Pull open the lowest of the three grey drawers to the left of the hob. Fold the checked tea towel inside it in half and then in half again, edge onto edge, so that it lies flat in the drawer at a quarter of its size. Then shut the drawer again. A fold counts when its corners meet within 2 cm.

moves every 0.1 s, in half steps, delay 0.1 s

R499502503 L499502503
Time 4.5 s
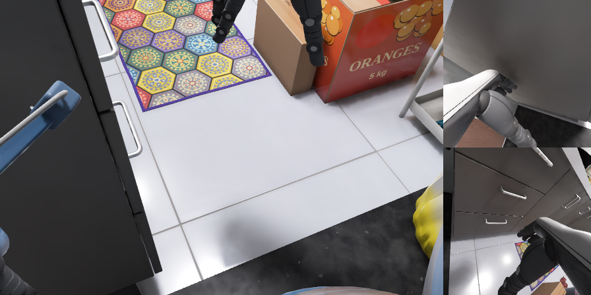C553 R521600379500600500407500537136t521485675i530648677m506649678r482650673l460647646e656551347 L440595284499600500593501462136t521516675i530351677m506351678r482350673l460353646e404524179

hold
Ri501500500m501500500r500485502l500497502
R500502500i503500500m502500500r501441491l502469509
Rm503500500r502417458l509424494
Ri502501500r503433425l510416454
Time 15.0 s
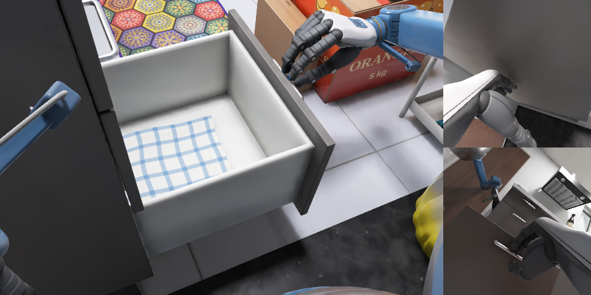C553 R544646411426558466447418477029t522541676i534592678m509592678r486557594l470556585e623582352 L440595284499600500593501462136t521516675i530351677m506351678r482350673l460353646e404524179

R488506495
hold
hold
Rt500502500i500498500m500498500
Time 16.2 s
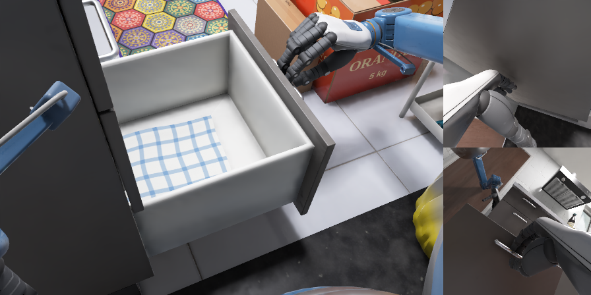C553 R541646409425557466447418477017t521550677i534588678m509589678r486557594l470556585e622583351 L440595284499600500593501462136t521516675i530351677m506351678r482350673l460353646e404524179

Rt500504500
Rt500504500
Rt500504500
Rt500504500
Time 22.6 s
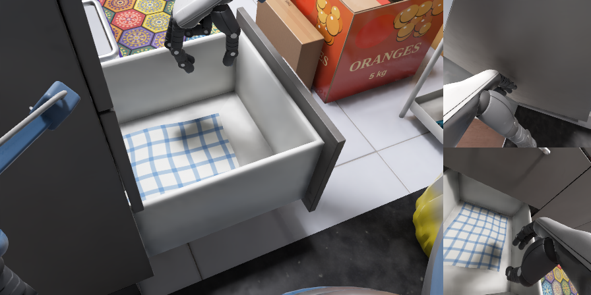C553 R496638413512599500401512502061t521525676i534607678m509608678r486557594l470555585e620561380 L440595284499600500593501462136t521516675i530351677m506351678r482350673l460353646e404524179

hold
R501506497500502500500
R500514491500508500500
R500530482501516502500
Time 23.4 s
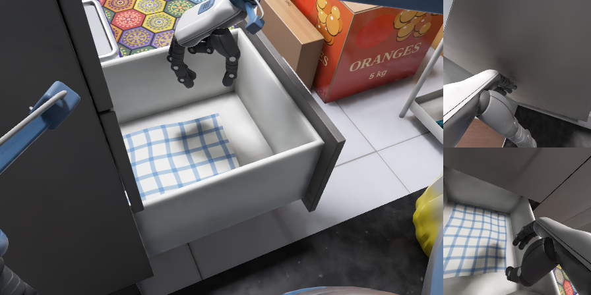C553 R496647407510599498403510521061t521525676i534607678m509608678r486557594l470555585e621570370 L440595284499600500593501462136t521516675i530351677m506351678r482350673l460353646e404524179

R500562457505534504500
R500562457505536504500
R500562457505536504500
R500560457504534503500
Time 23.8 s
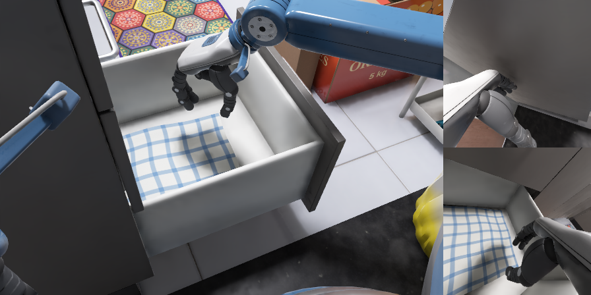C553 R496659398505600498411506546061t521525676i534607678m509608678r486557594l470555585e621584350 L440595284499600500593501462136t521516675i530351677m506351678r482350673l460353646e404524179

R500560457504534503500
R500560457505536504500
R502562456505536504500
R501560459504534503500e460538381
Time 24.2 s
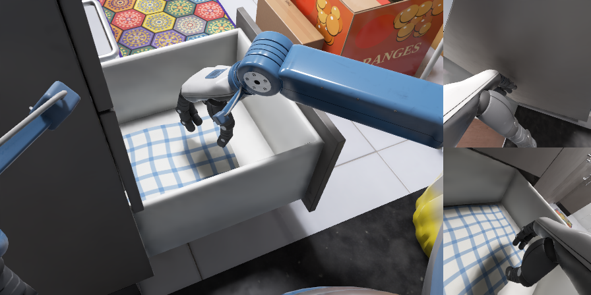C553 R495669391502600498424503564061t521525676i534607678m509608678r486557594l470555585e616597325 L440595284499600500593501462136t521516675i530351677m506351678r482350673l460353646e404524179

R500556466504530503500e468524413
R499548476505522502500e486510456
R499542485504512500500e501500497
R500538491e506498515
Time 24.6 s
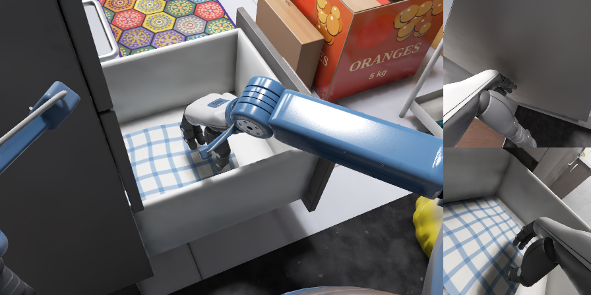C553 R495681384499600500440499580061t521525676i534607678m509608678r486557594l470555585e611602308 L440595284499600500593501462136t521516675i530351677m506351678r482350673l460353646e404524179

R501536497
R500528500
hold
Rt500502501
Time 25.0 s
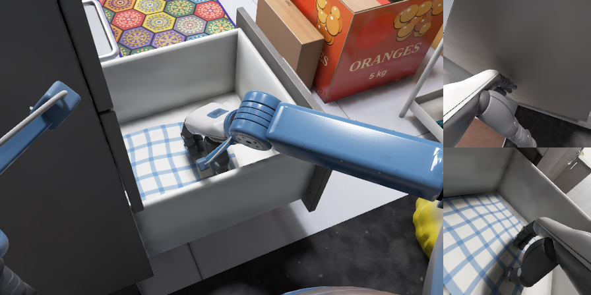C553 R495686383499600501440499580061t521524676i534606678m509607677r486557594l470555585e611602310 L440595284499600500593501462136t521516675i530351677m506351678r482350673l460353646e404524179

Rt500501500
R502512499t501505500i500498500m500499500r500500498l500500499
R509512504t501509499i500496500m500496500r500500496l501500496
R520512512498496501500t501508499m500497500r500500496l501501496
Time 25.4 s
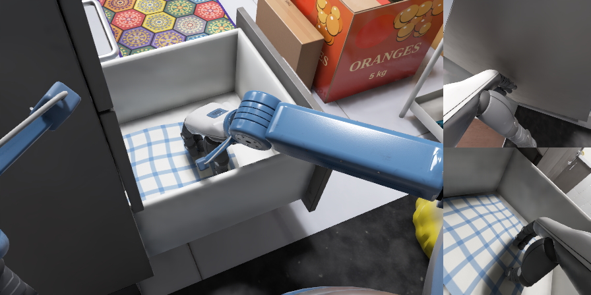C553 R495686383499600501440499580060t521525676i534606678m509606677r486557593l470555584e611602310 L440595284499600500593501462136t521516675i530351677m506351678r482350673l460353646e404524179

R530512518500494500500r500500496l501501496
R536512522499492498500t499502500i499498500m500499500r500500496l501501496
R538512521499494498500t499499501r500501496l500501497
R539512523499494498500i500499500
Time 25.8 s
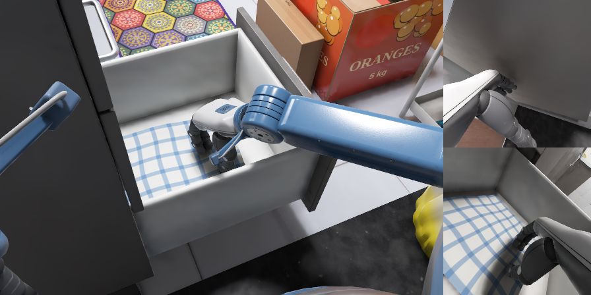C553 R500686386499600501437499577048t523533676i534602678m509603677r486557587l470557578e615599314 L440595284499600500593501462136t521516675i530351677m506351678r482350673l460353646e404524179

R537510519499494498500r500501500l500500501
R533512519499494498500m500500501r500500502l501499502
R523500513t498498500r500500503l501499503
R514476509r500500503
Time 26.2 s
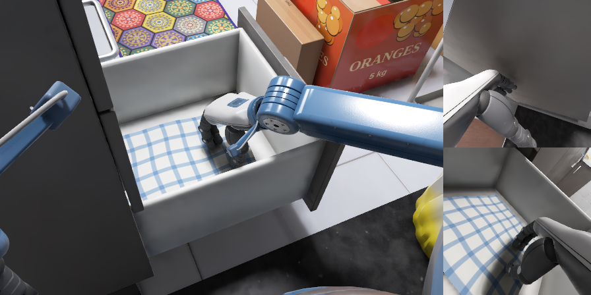C553 R506686390499600501434499575048t523532676i534601678m509602677r486558587l470556579e621595320 L440595284499600500593501462136t521516675i530351677m506351678r482350673l460353646e404524179

R502454508499494498500t499505499i499496499m500496499l500500502
R491438518499482498500t501516497i499491499m500491498r500500499l500501499
R483432527497472495500t502526494i499487498m499487496r500500496l500501497
R479430533495466494500t499496501i501502501m500501501r500499504l500499504
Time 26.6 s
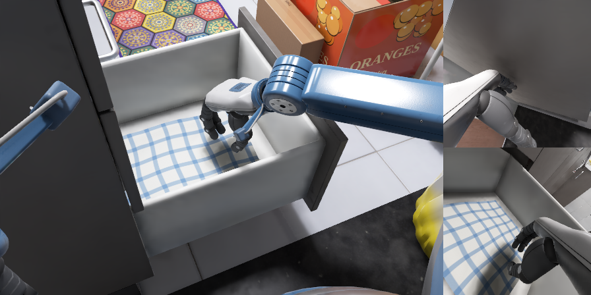C553 R506676393500600501428500569032t522542674i533595677m509596676r486558589l470557580e626591327 L440595284499600500593501462136t521516675i530351677m506351678r482350673l460353646e404524179

R477430537495462494500t499490504i501504502m500503503e514418651
R479430538495462494500l501499504e506408650
R477430539495462494500l501500501
R477430537493462495500
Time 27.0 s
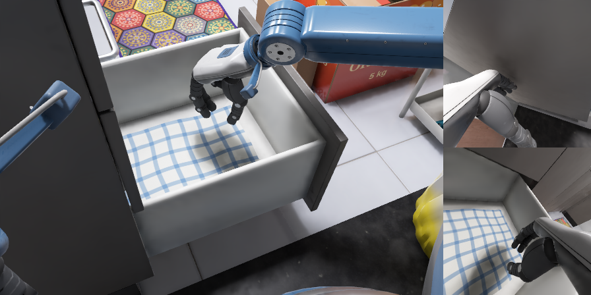C553 R502662400506600500413505548038t522537677i534596678m509597678r486557593l470555584e629576355 L440595284499600500593501462136t521516675i530351677m506351678r482350673l460353646e404524179

R477428537494462497500
R482442530494470497500
R490472516
R498494505497496499500
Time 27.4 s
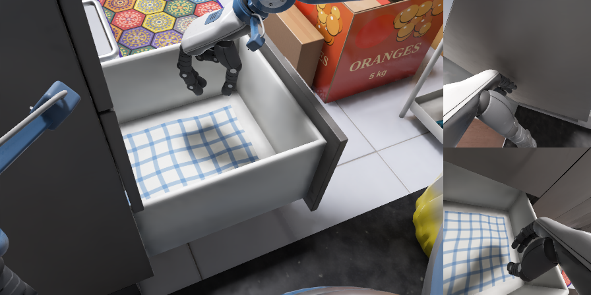C553 R498649406510600499404510526038t522537677i534596678m509596678r486557593l470555584e626556379 L440595284499600500593501462136t521516675i530351677m506351678r482350673l460353646e404524179

hold
hold
hold
R485508497500494500500
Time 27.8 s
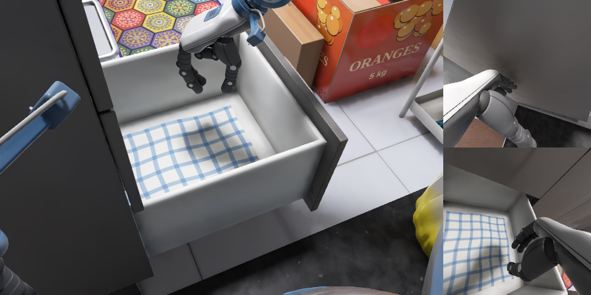C553 R498649406510600498404510526038t522537677i534596678m509596678r486557593l470555584e625554381 L440595284499600500593501462136t521516675i530351677m506351678r482350673l460353646e404524179

R467516493499486503500
R443526491500476504500
R428534488498468505500
R417538485499464507500
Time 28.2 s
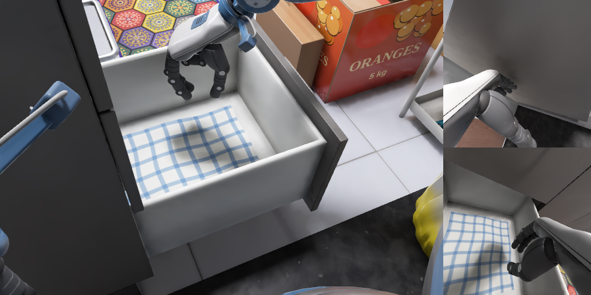C553 R490653404508600499401508514038t522537677i534596678m509596678r486557593l470555584e619556384 L440595284499600500593501462136t521516675i530351677m506351678r482350673l460353646e404524179

R414538482497462508500e422536514
R413538480498462510500
R414538482498462510500
R416540481498464510500
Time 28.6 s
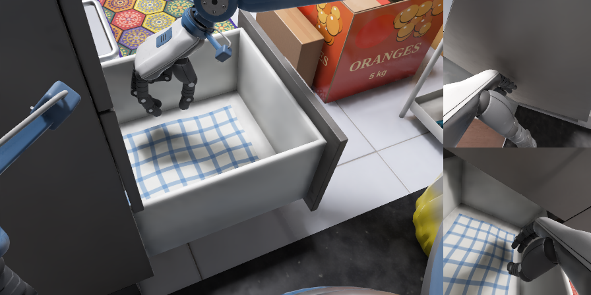C553 R473661400505600500401505486038t522537677i534596678m509596678r486557593l470555584e602562388 L440595284499600500593501462136t521516675i530351677m506351678r482350673l460353646e404524179

R416542481497464508500
R419546479499470507500
R423550477499476507500
R432558477
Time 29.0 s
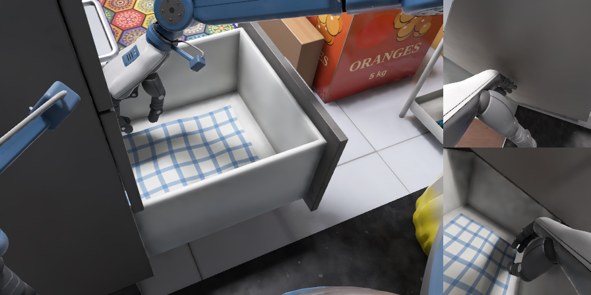C553 R455670396501600500407501463038t522537677i534596678m509596678r486557593l470555584e582572386 L440595284499600500593501462136t521516675i530351677m506351678r482350673l460353646e404524179

R442562476
R462556484501500502500
R482548491
R495540498
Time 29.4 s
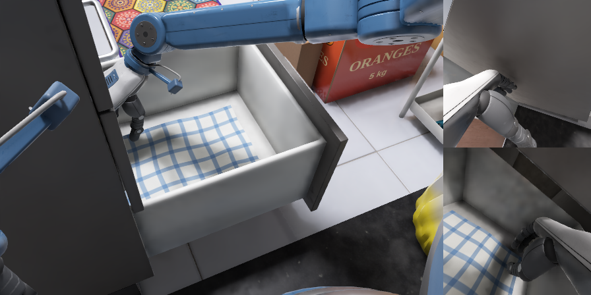C553 R444681392500600499409499459038t522537677i534596678m509596678r486557593l470555584e567581379 L440595284499600500593501462136t521516675i530351677m506351678r482350673l460353646e404524179

R500534500
R500520500
hold
Rt499500499
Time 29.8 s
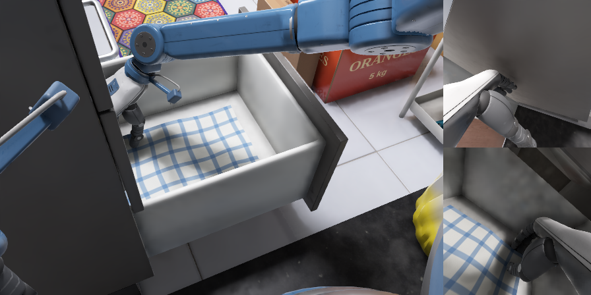C553 R444686392499600499409499459038t522536677i534596678m509596678r486557593l470555584e564583376 L440595284499600500593501462136t521516675i530351677m506351678r482350673l460353646e404524179

hold
hold
Rt499502500i500497500m500497500
Rt499504501i500493500m500494500
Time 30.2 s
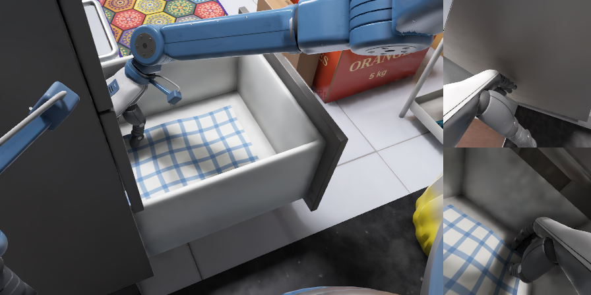C553 R444687392499600500409499459039t522536676i534596678m509596678r486557593l470555584e564583376 L440595284499600500593501462136t521516675i530351677m506351678r482350673l460353646e404524179

hold
Rt500505500i500493500m500494500
Rt500507499i500493499m500494499
Rt500507499i500493499m500494499
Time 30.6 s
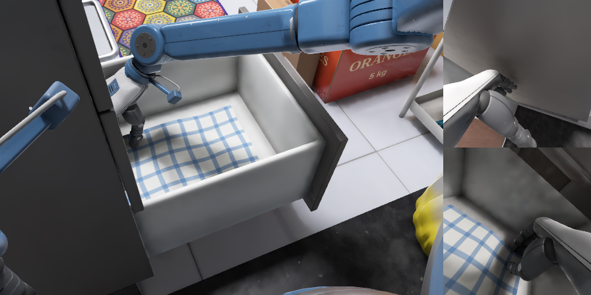C553 R444686392500600500409500459028t522539677i534588679m509589678r486557593l470555584e564583376 L440595284499600500593501462136t521516675i530351677m506351678r482350673l460353646e404524179

Ri500494500m500494500
Rt500505500i500496500
Rt500505500i500495500m500495500
Rt500501500i500494500m500494499
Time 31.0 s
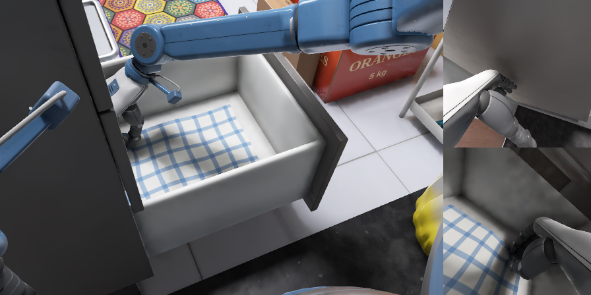C553 R444686392499600500409499459017t522543677i534581678m509583679r486557593l470555584e564583376 L440595284499600500593501462136t521516675i530351677m506351678r482350673l460353646e404524179

Rm500493499
Ri499494499m500494499
Ri499494500m500495500
Ri500495500m500495500
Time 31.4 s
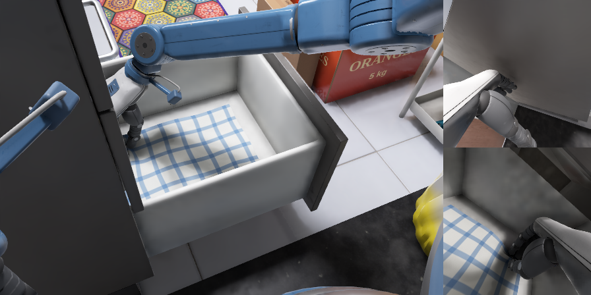C553 R444687392499600500409499459009t521544677i534574678m509576678r486557593l470555584e564583376 L440595284499600500593501462136t521516675i530351677m506351678r482350673l460353646e404524179

Ri500496499m500495500
Rt500508499i499496499m500498499
Rt501520495i498492497m499494496r500501497l500501497
Rt503530490i496488495m499489493r500500496l501500496
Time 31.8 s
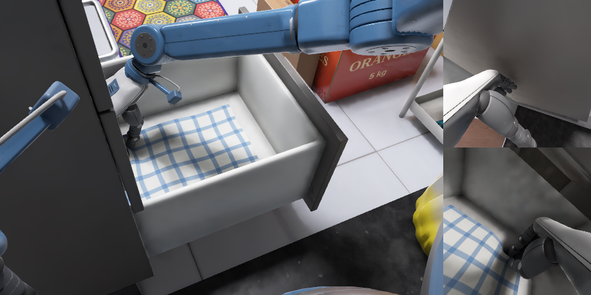C553 R444687392499600500409499459002t521547677i533568678m509571678r486557593l470555584e564583376 L440595284499600500593501462136t521516675i530351677m506351678r482350673l460353646e404524179

Rt503530489i496487494m499487493r500500496l501501496
Rr500500496l501501496
Rr499500496
Rr499501496l500501497
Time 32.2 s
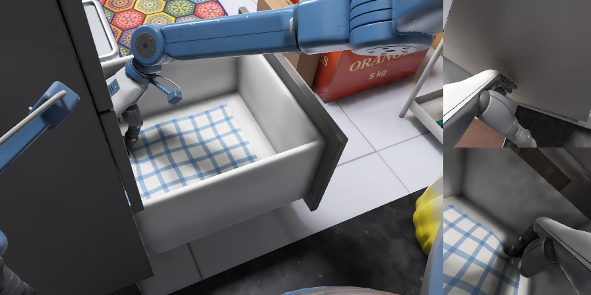C553 R444687392499600500409499459000t522551676i534569677m509569676r486557587l470557579e564583376 L440595284499600500593501462136t521516675i530351677m506351678r482350673l460353646e404524179

Rt503528490r500501496l500501497
R503502501r500501496l500501497
R512488505502500499500r500501496l500501497
R523470510503500496500t503528489m498488494l500501497
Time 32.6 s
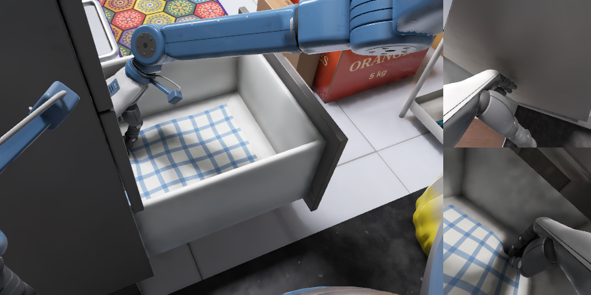C553 R444686392499600500409499459000t522551676i534569678m509569676r486558582l469558575e564583376 L440595284499600500593501462136t521516675i530351677m506351678r482350673l460353646e404524179

R535448515503500494500r499502498l500501498
R541436519503500494500
R544428520503500494500r499502499
R549430520503500492500t502529489r500502499
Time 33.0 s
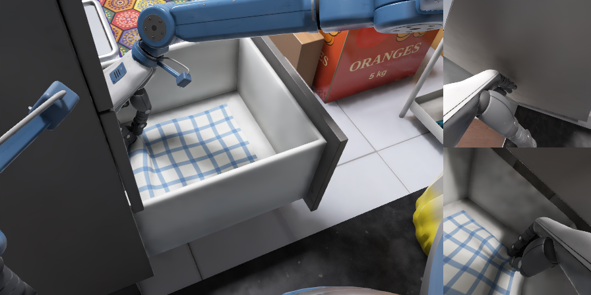C553 R451677395502600503409503459000t522551676i534569678m509569677r486560580l469559573e573578382 L440595284499600500593501462136t521516675i530351677m506351678r482350673l460353646e404524179

R551434521503500489500
R558444524505500488500
R563464530510500484500
R570490531511500478500
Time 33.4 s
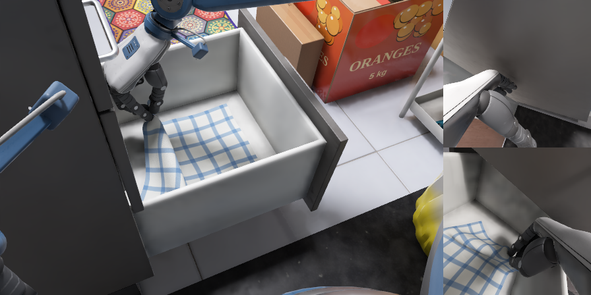C553 R463662400509599508409512460000t522551676i534569678m509569677r486561579l469559572e584567390 L440595284499600500593501462136t521516675i530351677m506351678r482350673l460353646e404524179

R572518530511500478500
R569540529511500478500
R563554526512500480500
R557558522512500480500
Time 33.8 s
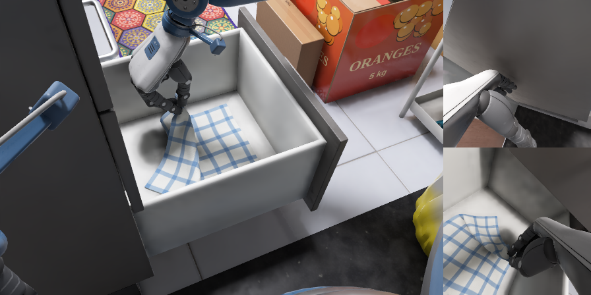C553 R478666407524596517412528462000t522551676i534569678m509568677r486561579l469559572e589561394 L440595284499600500593501462136t521516675i530351677m506351678r482350673l460353646e404524179

R549552520510500484500
R540544515508500489500
R532536515
R531532511503498496500
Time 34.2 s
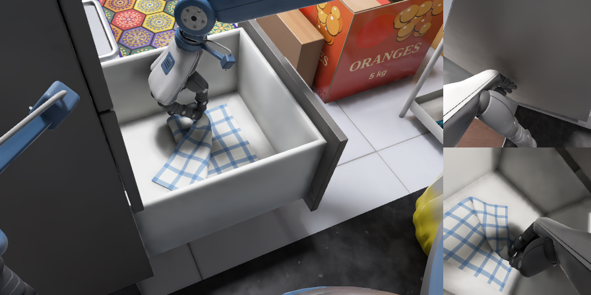C553 R489676411533592523415539464000t522551676i534569678m509568676r486561579l469559572e589562393 L440595284499600500593501462136t521516675i530351677m506351678r482350673l460353646e404524179

R529528512
R523524510502500499500
R514514506
hold
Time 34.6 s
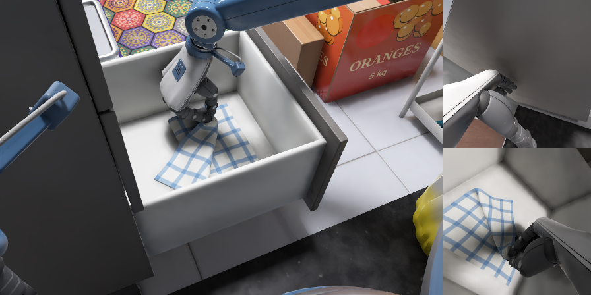C553 R494681413534591524416541464000t522551676i534569678m509568676r486561579l469559572e590563392 L440595284499600500593501462136t521516675i530351677m506351678r482350673l460353646e404524179

hold
hold
R504502503i495487495
R506502503t502520493i497494498m499497497r500499502l501499502
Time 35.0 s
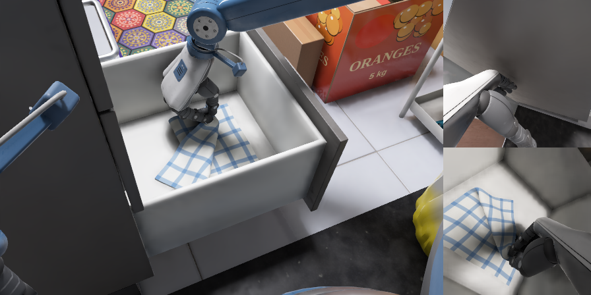C553 R494681413534591524416541464000t522551676i534569678m509568676r486561579l469559572e591563392 L440595284499600500593501462136t521516675i530351677m506351678r482350673l460353646e404524179

R507502505t500504498i500509500m500511500r500498505l501498505
R506502503t500493500i501517500m500521501r500495510l502496508
R509502504t500489501i500519500m500520502r500497511l501498509
R509502504t500489502i500515500l500499506
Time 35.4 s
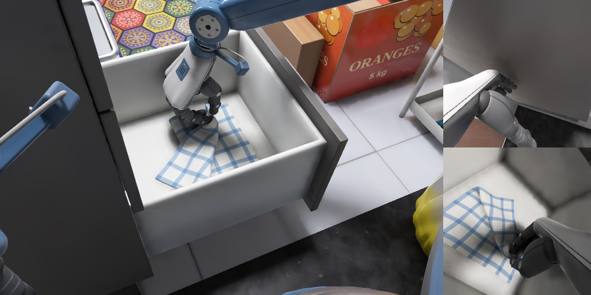C553 R496681414534591524416541464012t522549675i534581678m509584677r486557588l470556579e591562392 L440595284499600500593501462136t521516675i530351677m506351678r482350673l460353646e404524179

R507502505t500496501i500506500m500503501r500500503
R506498503i500502500r500500502l500500502
R504478503t500501500m500499500
R500456500t500499500i500502501m500501500
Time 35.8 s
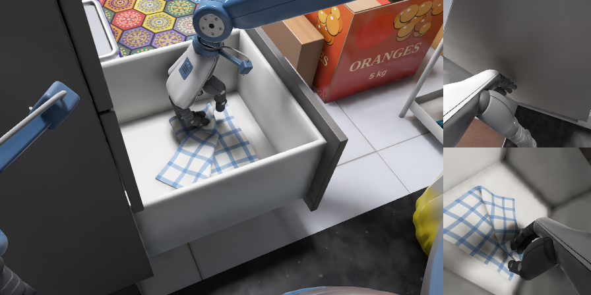C553 R497681415534591524416541464027t522542677i534590678m509591678r486557593l469555584e593561392 L440595284499600500593501462136t521516675i530351677m506351678r482350673l460353646e404524179

R493444490499504503500t500495500i500505500m500505500
R492450480497510504500t500494500i500505500
R489466470497520508500t500496500m500504500
R485482467498528513500
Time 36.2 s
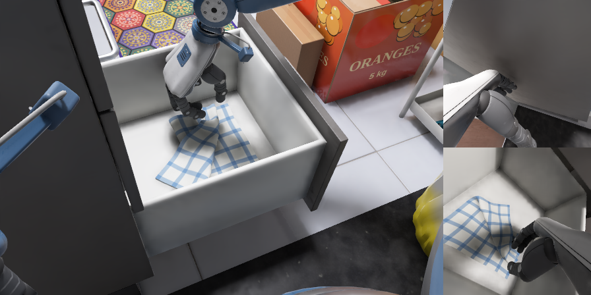C553 R496670412532592522413538468037t521537677i534596678m509595678r486557594l470556585e596555395 L440595284499600500593501462136t521516675i530351677m506351678r482350673l460353646e404524179

R483496459497534515500
R480502454496536518500
R480504449496534518500
R481502451498534517500
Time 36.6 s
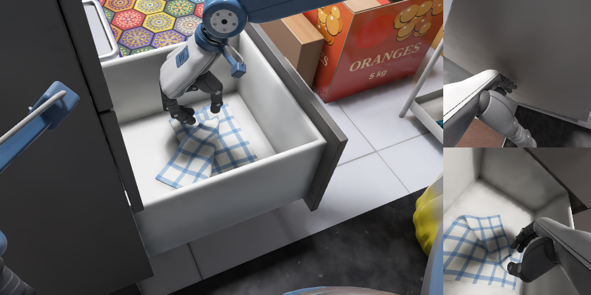C553 R492669403526596513404527490038t521537677i534596678m509596678r486557594l470556585e602556393 L440595284499600500593501462136t521516675i530351677m506351678r482350673l460353646e404524179

R480504449498534517500e534552444
R480504449498534517500e535562432
R481506447499534516500e532566422
R480506449499534516500
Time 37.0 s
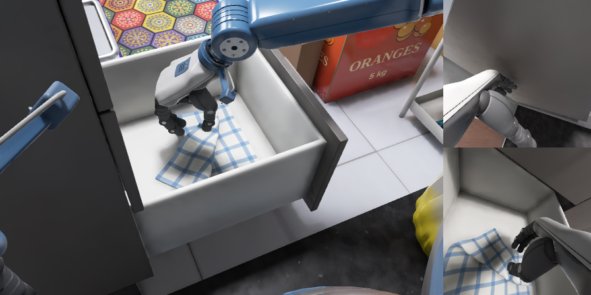C553 R487669392516599505402515514038t521537677i534596678m509596678r486557594l470556585e609566382 L440595284499600500593501462136t521516675i530351677m506351678r482350673l460353646e404524179

R481506451499534516500
R482508453499534516500
R480514454499534516500
R480524457500530513500
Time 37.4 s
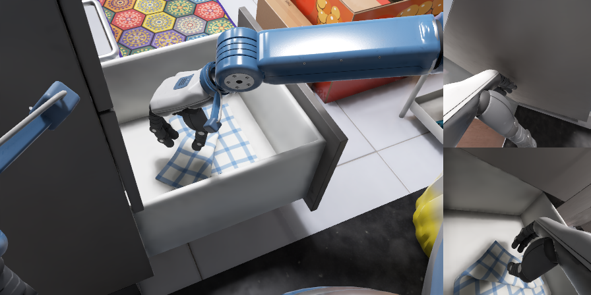C553 R482669382504600501408504539038t521537677i534596678m509596678r486557594l470556585e614580363 L440595284499600500593501462136t521516675i530351677m506351678r482350673l460353646e404524179

R471544461500518509500
R464564467
R469566480
R484554490
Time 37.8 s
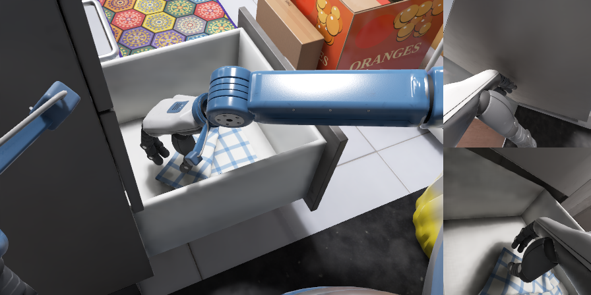C553 R476679374499600500413499549038t521537677i534596678m509596678r486557594l470556585e611592346 L440595284499600500593501462136t521516675i530351677m506351678r482350673l460353646e404524179

R494542497
R499536498
R500522500
R501510502500500500500
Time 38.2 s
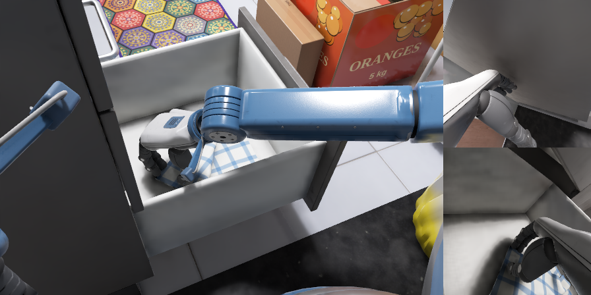C553 R474686374499600500413499549039t521536677i534596678m509596678r486557594l470556585e606595343 L440595284499600500593501462136t521516675i530351677m506351678r482350673l460353646e404524179

R502508499
hold
Rt500503500i500498500m500498500
Rt500506500i500495500m500495500
